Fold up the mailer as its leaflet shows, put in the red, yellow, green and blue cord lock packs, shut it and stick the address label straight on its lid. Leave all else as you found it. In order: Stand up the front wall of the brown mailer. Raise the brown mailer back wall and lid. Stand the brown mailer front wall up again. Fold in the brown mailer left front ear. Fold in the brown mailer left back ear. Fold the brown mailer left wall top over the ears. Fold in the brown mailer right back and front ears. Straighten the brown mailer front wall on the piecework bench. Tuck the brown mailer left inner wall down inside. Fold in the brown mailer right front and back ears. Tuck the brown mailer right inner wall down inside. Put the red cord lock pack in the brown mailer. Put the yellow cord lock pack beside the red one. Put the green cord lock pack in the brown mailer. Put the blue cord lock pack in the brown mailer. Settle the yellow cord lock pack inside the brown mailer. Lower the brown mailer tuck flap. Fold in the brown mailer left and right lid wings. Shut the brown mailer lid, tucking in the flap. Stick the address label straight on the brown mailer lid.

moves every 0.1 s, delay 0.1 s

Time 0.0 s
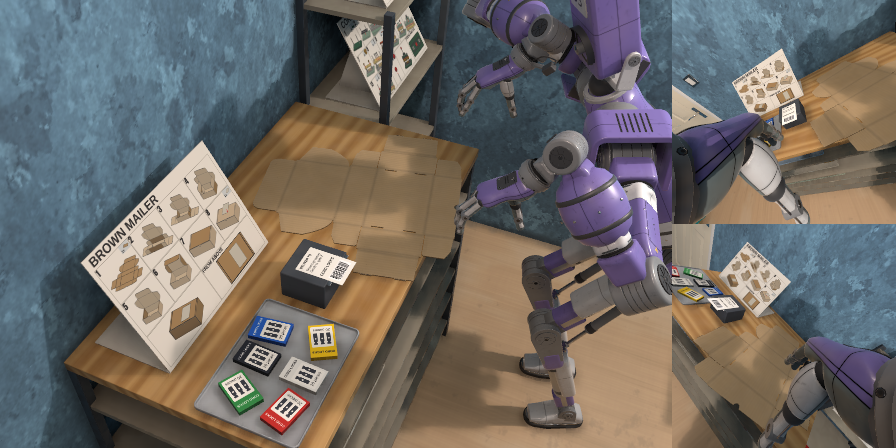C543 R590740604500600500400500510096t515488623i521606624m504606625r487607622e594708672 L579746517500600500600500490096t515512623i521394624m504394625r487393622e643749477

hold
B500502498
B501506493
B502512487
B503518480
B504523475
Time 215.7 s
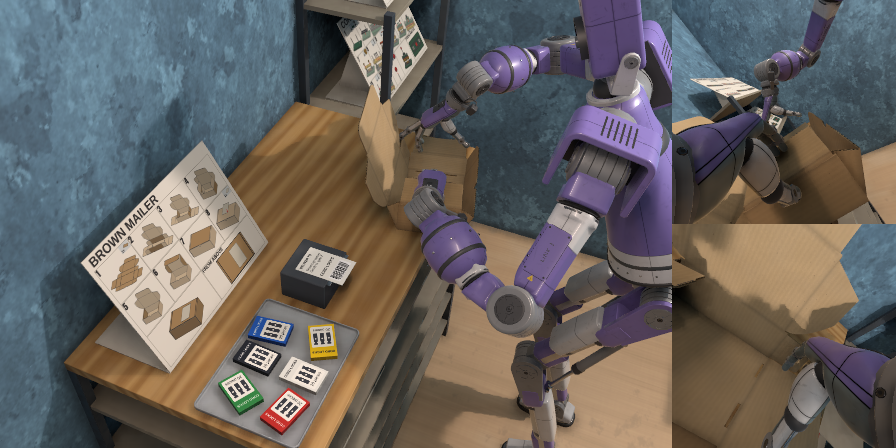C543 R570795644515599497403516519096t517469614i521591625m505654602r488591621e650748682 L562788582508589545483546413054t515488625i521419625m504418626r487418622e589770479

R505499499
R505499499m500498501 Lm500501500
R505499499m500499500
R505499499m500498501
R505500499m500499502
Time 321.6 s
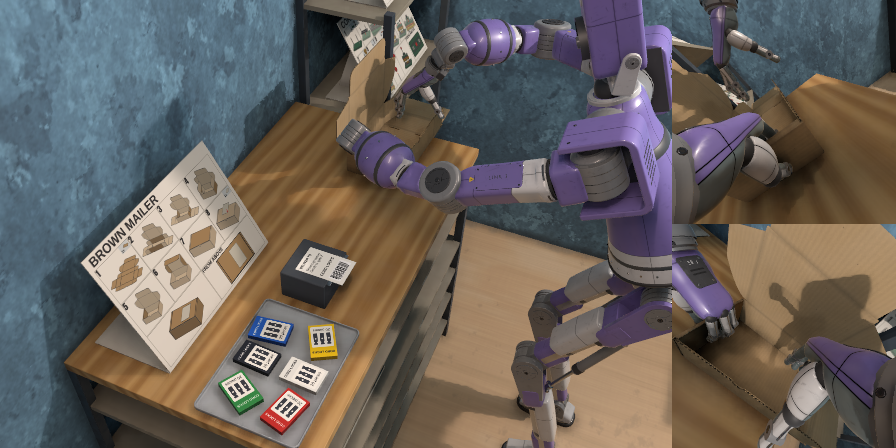C543 R558782662518598493410519539096t515488623i521605624m504607625r488607622e642737683 L530804627504600507454508411003t516456622i523439624m504438623r488438621e561751549

R497490486506502513500
R497491486506502513500
R497491486506502514500
R497490486506502514500
R496491487506502513500
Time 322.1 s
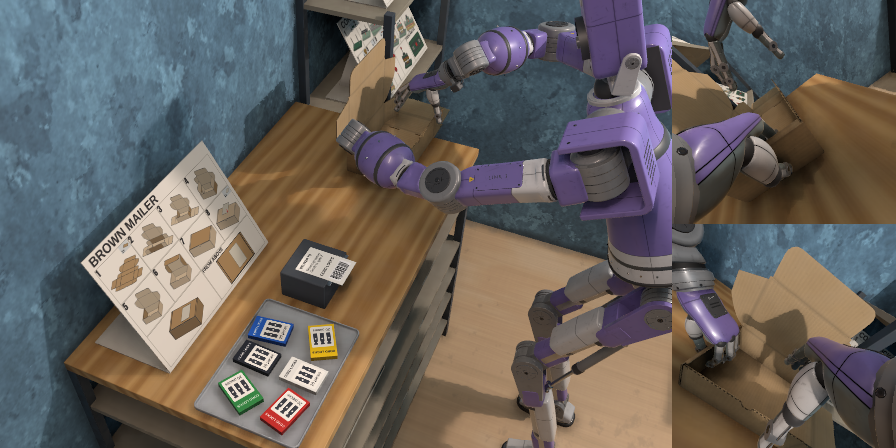C543 R556775654491599505410490543096t515488623i521606624m504607625r488607622e645739684 L530804627504600507454508411003t516456622i523439624m504438623r488438621e561751549

R496494490504501510500e498503499
R498498496501501505500
hold
hold
hold
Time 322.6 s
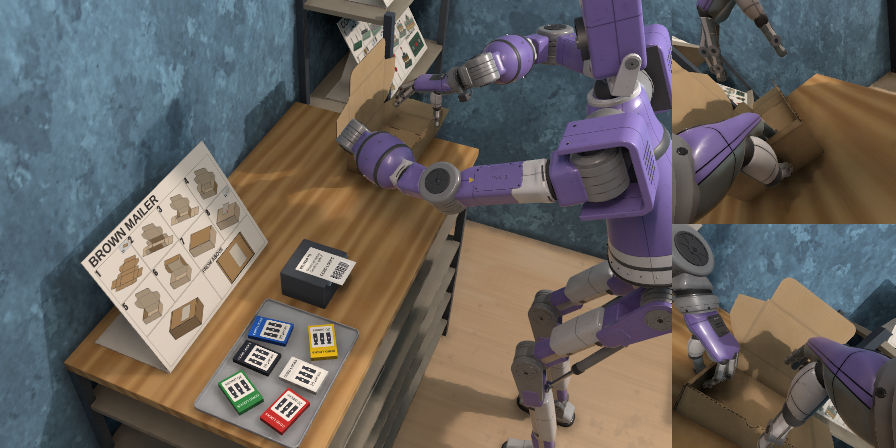C543 R555772650476597511414474544096t515488623i521606624m504607625r488607622e645741683 L530804627504600507454508411003t516456622i523439624m504438623r488438621e561751548

hold
hold
R498502502
R498502503
hold
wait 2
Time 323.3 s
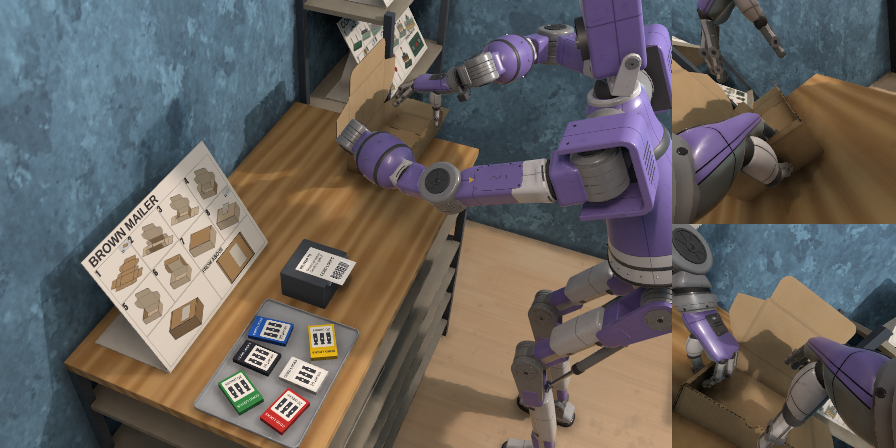C543 R555772651477597511414474544096t515488623i521606624m504607625r488607622e645741683 L530804627504600507454508411003t516456622i523439624m504438623r488438621e561751548

Rt502501501i500502499
Rt525513502i501506497m500506499r500501499
Rt552546494i503523488m500515497r499511496
Rt555574475i504531480m500533488r497518492
Rt525588457i504529478m500534484r495531480
Rt488572458i503520481m501526482r497521486
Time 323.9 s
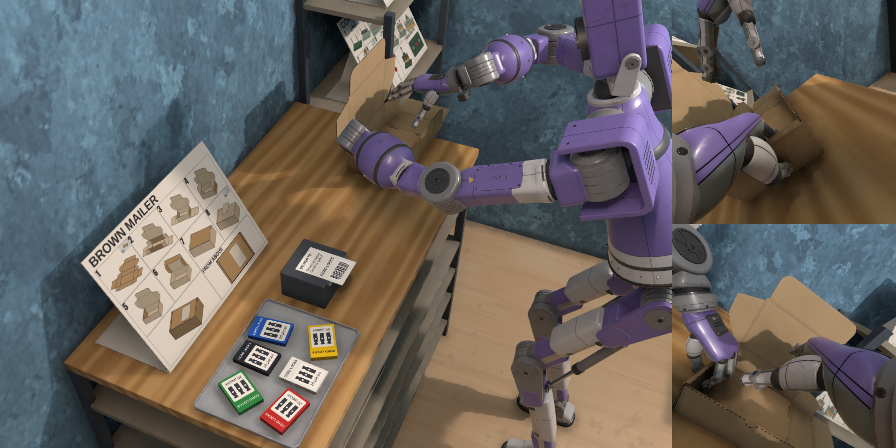C543 R555772651477597511414474545070t577546609i524629611m504634618r486622615e645741683 L530804627504600507454508411003t516456622i523439624m504438623r488438621e561751548

Ri502510489m501513488
Rt489513492i500500499m500504496r499503497
Rt497497503i495485513m499486511r500497502
Rt495483511i491456525m499439522r501468516
Rt485470512i492428520m501404495r505419506
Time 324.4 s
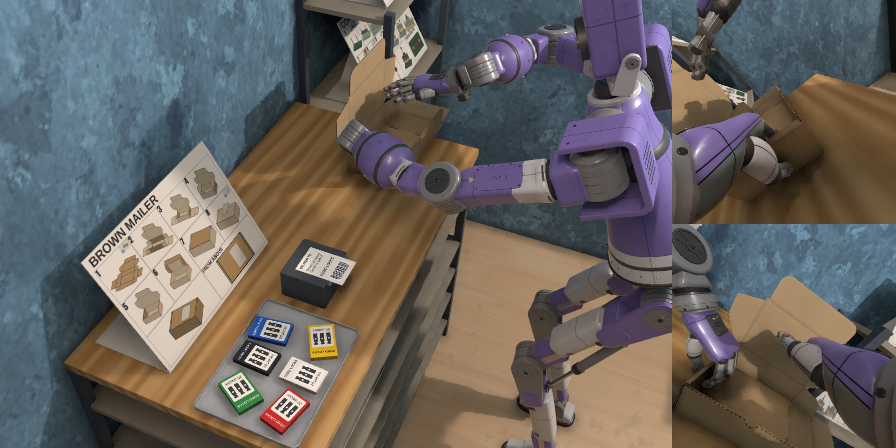C543 R555772651477597511414474544026t560600578i524633608m504648608r483639603e645741683 L530804627504600507454508411003t516456622i523439624m504438623r488438621e561751548

Rt474460503i496435508m502417458r507410465
Rt470461496i500455497r505443448
Rt478474493i501482496r502484465
Rt489489494i501492498
Rt497497498m501499498r500500495
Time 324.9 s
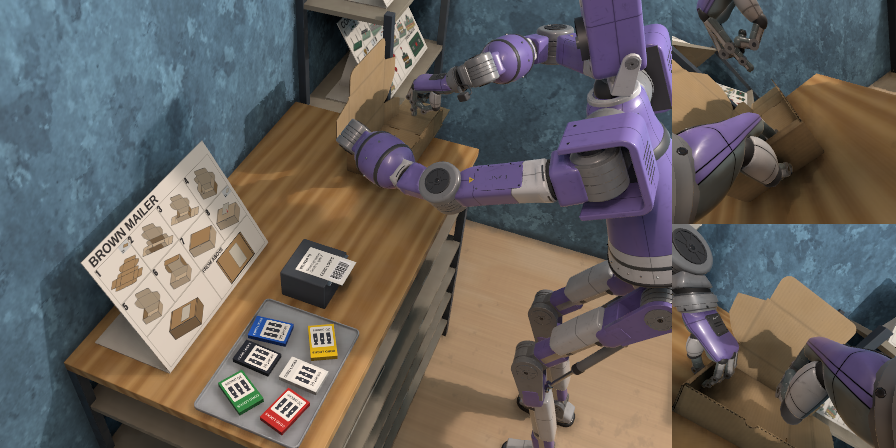C543 R555772651477597511414474544000t524547583i517550625m506544579r490540571e645741683 L530804627504600507454508411003t516456622i523439624m504438623r488438621e561751548

R498503496501500502500t498497499i501496499m501500495
R495507485504500506500t498498499i500499500
R492510475505500509500
R491510471506500511500
R491511471506500512500
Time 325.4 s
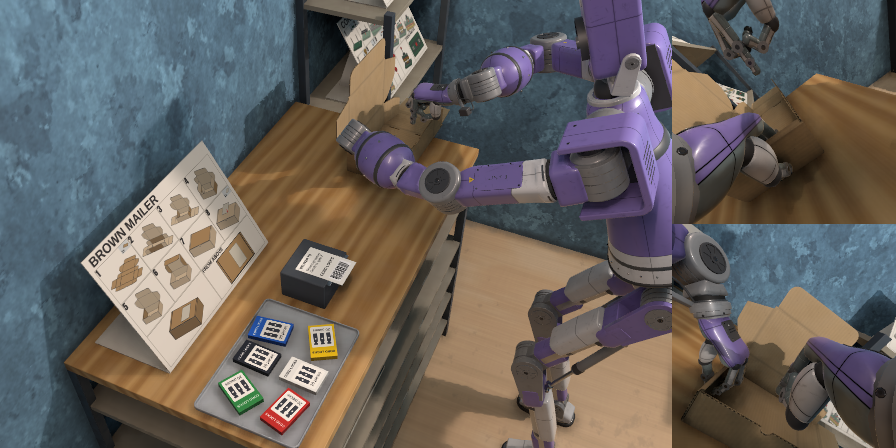C543 R552775643467593517418463543000t521544580i517547624m506544574r490540566e642745680 L530804627504600507454508411003t516456622i523439624m504438623r488438621e561751548

R490511473506500512500e484519483
R489512474506500511500
R490512476505500510500
R491513479504500508500
R491513485503500506500
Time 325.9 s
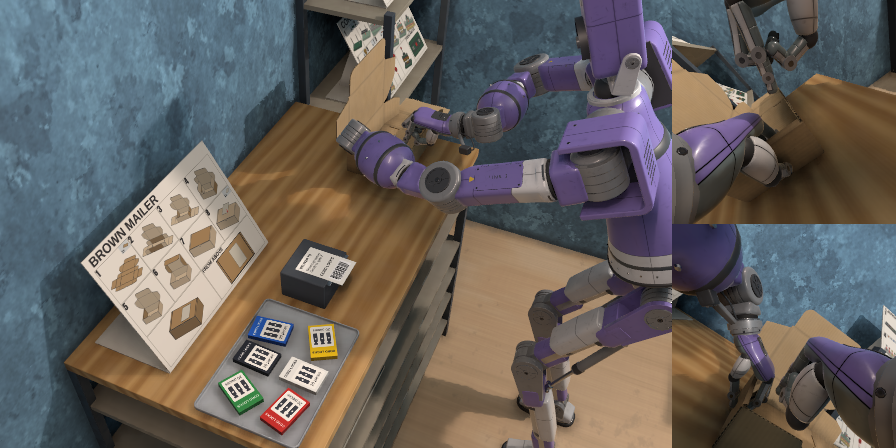C543 R547780628449582526427442538000t521544580i517547624m506544574r490540566e633757670 L530804627504600507454508411003t516456622i523439624m504438623r488438621e561751549

R491513490
R492513494500500501500
R494512497e496502496
R496507500
hold
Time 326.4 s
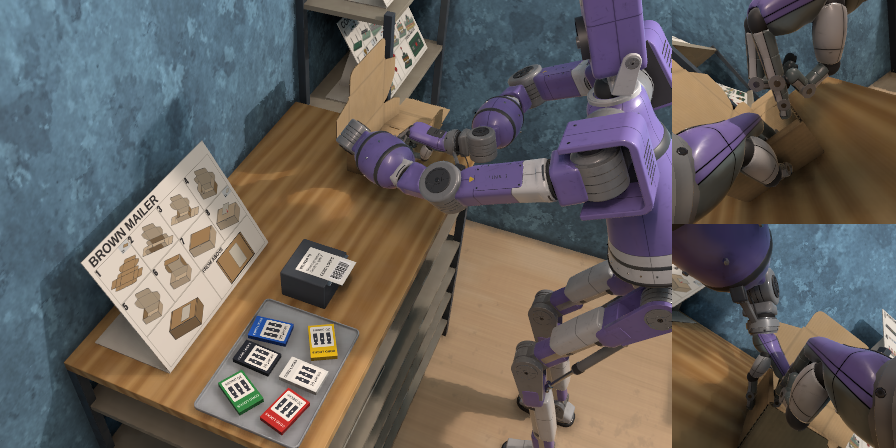C543 R543786624445579528430439537000t521544580i517547624m506544574r490540566e629762665 L530804627504600507454508411003t516456622i523439624m504438623r488438621e561751549

R499501501500499500500
hold
hold
R497503501
R495505501
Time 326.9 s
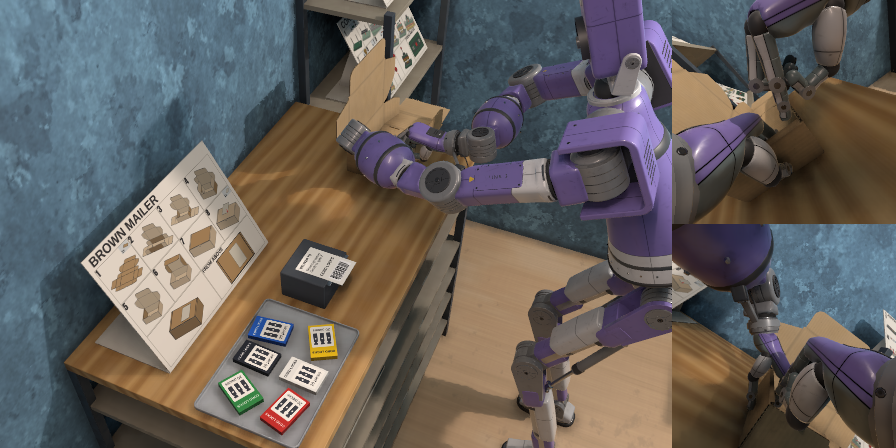C543 R543786624445579528430438536000t521544580i517547624m506544574r490540566e629761665 L530804627504600507454508411003t516456622i523439624m504438623r488438621e561751549

R496505501
R498505501
R499505501
R499505501
R499504501
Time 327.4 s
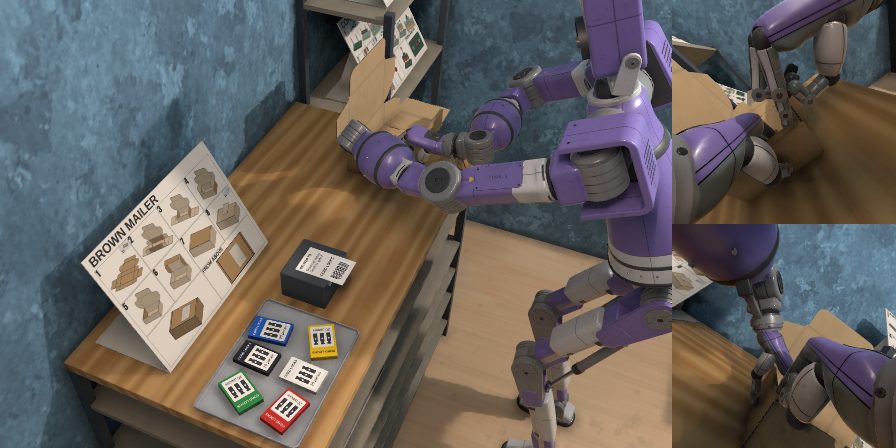C543 R542788624445579528430438536000t521544580i517547624m506544574r490540566e629762664 L530804627504600507454508411003t516456622i523439624m504438623r488438621e561751549

R499504502
R499505502
R499506502
Ri500501500
R499506502
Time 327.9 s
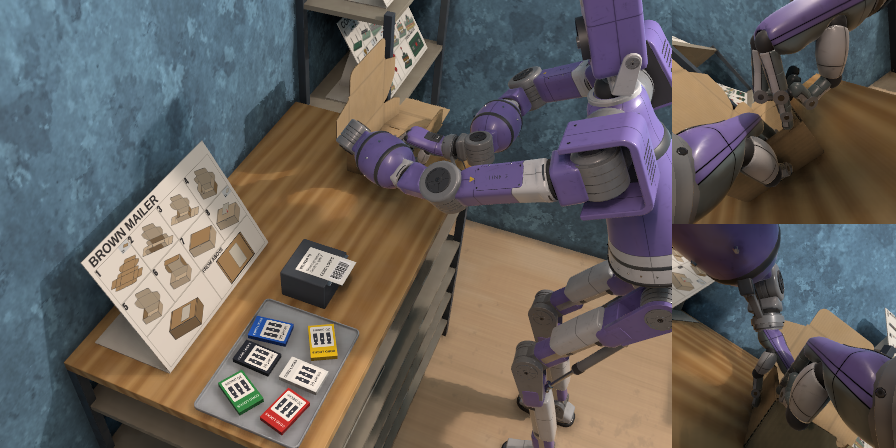C543 R542789623444578527430438536000t521544580i517548624m506544574r490540566e630763664 L530804627504600507454508411003t516456622i523439624m504438623r488438621e561751549

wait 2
R499506503
R499507503
R499508504
hold
R499509504
R500510504i499501500
R500511505
Ri500501500
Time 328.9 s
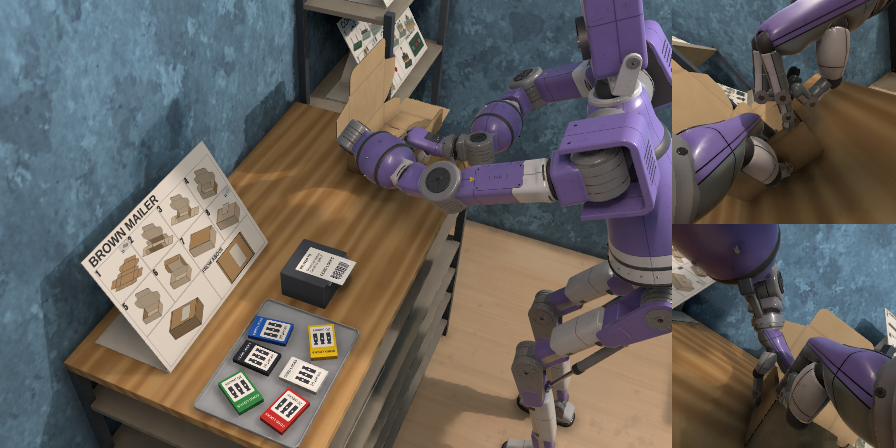C543 R542789623444578527431437536000t521544580i517548625m506544574r490540566e630763664 L530804627503600507455508411003t516456622i523439624m504438623r488438621e561751549

hold
R499511505
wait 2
Ri499501500 L501509502t504471484i497516494m501507498r500504499
L501508502t503475487i497513495m501505498r500503499
L500507503t503478489i498511496m500505499
L500506503t503480491m500504499
Lt502482492i500510497r500503499
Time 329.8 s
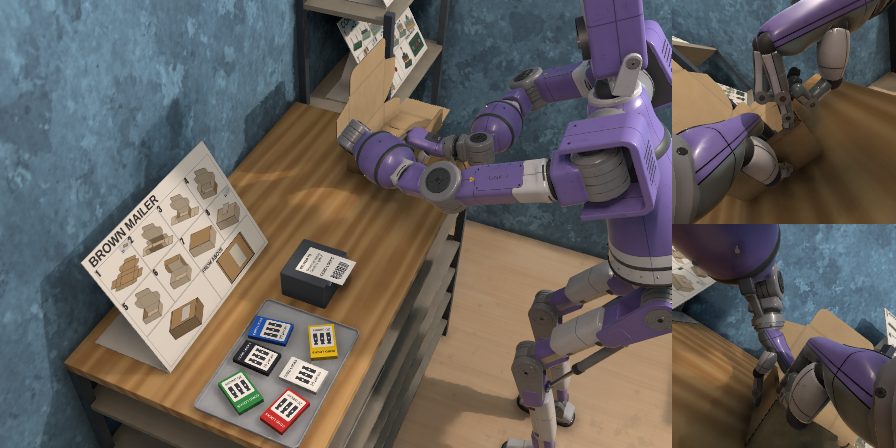C543 R542789623443578527431437536000t521544580i517549625m506544574r490540566e630763664 L530804627504600507455508411003t516456622i521438624m505438624r487438621e561751549

Lt502483492i500509497r500502500
Ri499502500 Lt502484493i500508498m500503499
hold
Ri499503500 Lt502485494i500507498r500503499
hold
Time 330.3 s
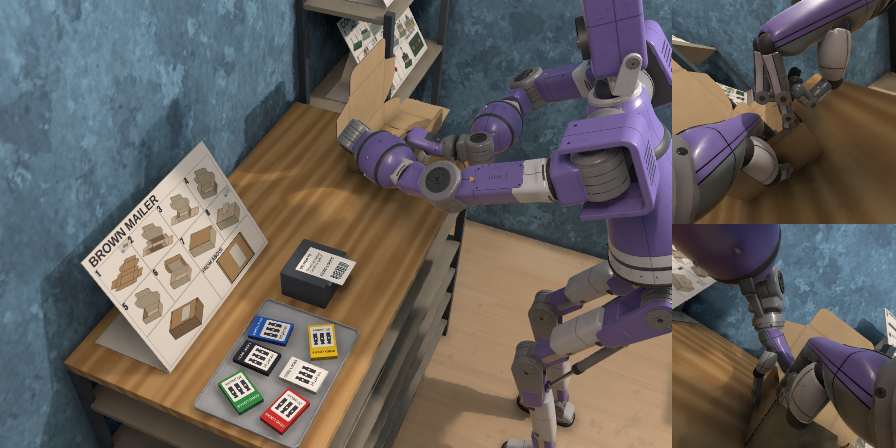C543 R542789623443578527431437536000t521544580i517549625m506544574r490540566e630763664 L530804627503600507455508411004t516457622i521438625m504438624r487437622e561751549

Ri499503500
Ri499503500 Lt501485494
R499512505i499504500 Lm500502499
hold
R499513505
R499514505i499504500
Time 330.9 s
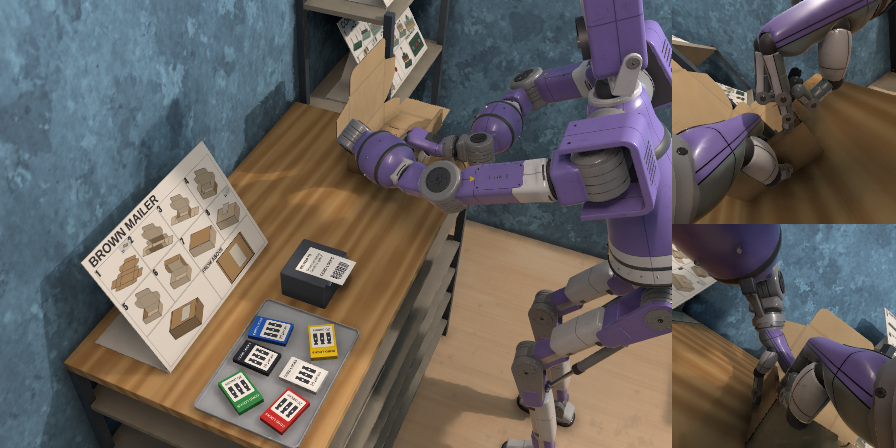C543 R542790623443578527431437536000t521544580i517550625m506544574r490540566e630763664 L530804627503600507455508411004t516457623i522438625m504437624r487438621e561751549

R500515505
R499515506
R499516506
hold
R499516507
